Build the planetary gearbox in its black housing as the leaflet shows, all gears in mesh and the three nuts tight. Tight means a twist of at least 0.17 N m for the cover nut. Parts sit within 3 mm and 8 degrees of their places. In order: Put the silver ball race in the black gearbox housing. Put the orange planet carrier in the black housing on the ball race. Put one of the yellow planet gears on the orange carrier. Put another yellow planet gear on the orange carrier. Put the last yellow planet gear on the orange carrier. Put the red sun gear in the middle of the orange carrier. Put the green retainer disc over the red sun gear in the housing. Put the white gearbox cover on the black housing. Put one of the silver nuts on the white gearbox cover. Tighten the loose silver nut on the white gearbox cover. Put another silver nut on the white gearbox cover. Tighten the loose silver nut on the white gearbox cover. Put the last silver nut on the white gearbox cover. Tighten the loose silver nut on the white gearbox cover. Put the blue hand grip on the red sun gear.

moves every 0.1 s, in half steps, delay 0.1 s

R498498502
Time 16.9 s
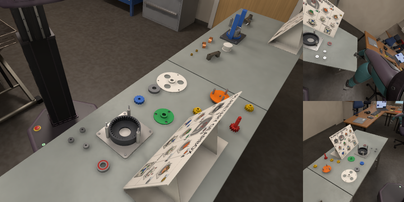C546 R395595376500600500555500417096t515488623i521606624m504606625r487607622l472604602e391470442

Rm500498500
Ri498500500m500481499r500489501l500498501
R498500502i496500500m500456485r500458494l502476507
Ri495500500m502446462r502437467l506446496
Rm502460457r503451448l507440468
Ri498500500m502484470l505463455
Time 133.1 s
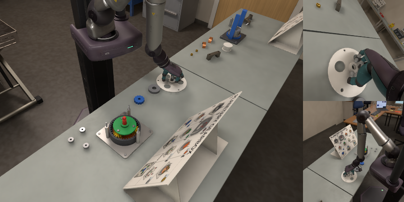C546 R542686468500600500600500507018t517524607i517569608m506544566r490540558l479540553e510548446

R498466500500502500500
R495438491500510500500m500501498r499501499l500501499
R490416473500518500500
R483406450500530500500
R475408425500538500500r500501499l500501499
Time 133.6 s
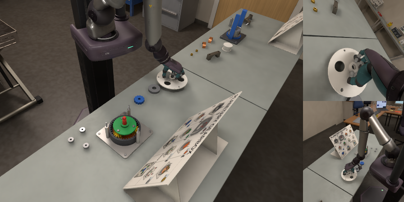C546 R541678466500600500600500502019t517524607i517569608m506545563r490541557l479541552e503540450

R467420412500544500500
R464432406500548500500
R461444409500548500500
R461452411500550500500
R457458413500550500500
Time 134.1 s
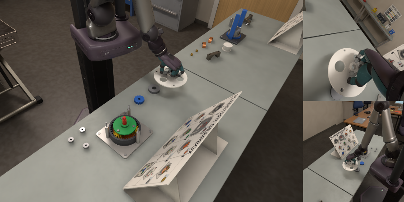C546 R535662449500600500596500472019t517523607i517569608m506545562r490542556l478542551e482526457

R457464415500550500500
R456468417500548500500
R456470417500548500500
R454470418498548500500
R450474418498550500500
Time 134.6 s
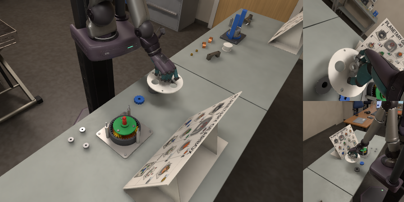C546 R527655431500600501580501440019t517523607i517569608m506545562r490542556l478542551e473522463

R448476419498550500500
R446480419500550500500
R446482419500550500500
R444484419498548500500
R440486420498548500500
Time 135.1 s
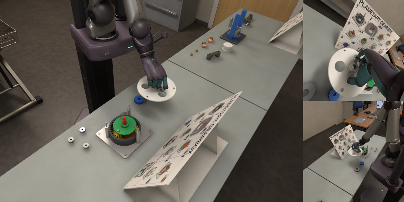C546 R517650414500600501554501416019t517523607i517569608m506545562r490542556l478542551e473521469

R434488419498548500500
R427492416500550502500
R421496412500550502500
R419504413500546502500
R417510415498542500500
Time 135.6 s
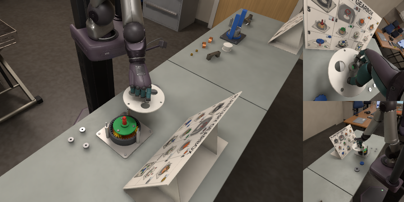C546 R503648397500600501521501402019t517523607i517569608m506545562r490542556l478542551e481523470

R421520427498536500500
R433532443498530500500
R452538464500520500500
R471540482500512500500
R485530494
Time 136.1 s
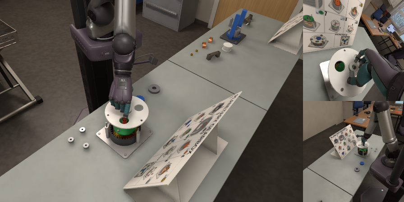C546 R489653383500600501497501400019t517523607i517569608m506545562r490542556l478542551e486527458

R494518501
hold
hold
hold
hold
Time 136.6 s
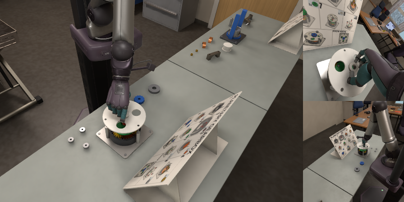C546 R487657382500600501494501400019t517523607i517569608m506545562r490542556l478542551e485529453

R498500502
R501504504498498498500
R501508504
R498508502
R498508502
R501508504
R499508504
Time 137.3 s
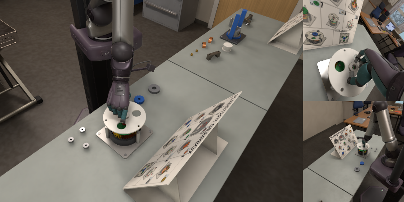C546 R488659383501600500495500400019t517523607i517569608m506545562r490542556l478542551e484529451

R496508503t499509497r500501500
R496508501
R496506501
R498508500
R498510500
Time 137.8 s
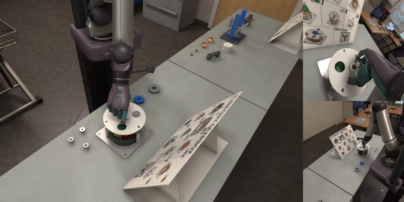C546 R487661383501600500495500400019t516523607i517569608m506545562r490543556l478542551e484530449

R498512502
R498514502
R498514502
R500514502
R500514500
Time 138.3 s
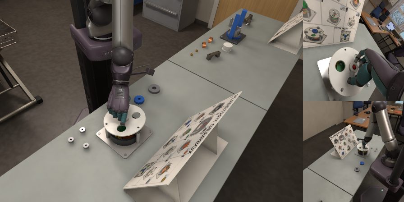C546 R487663383501600500495500400019t517523607i517569608m506545562r490543556l478542551e484531446

R500514502
R498512502
R498510502
hold
hold
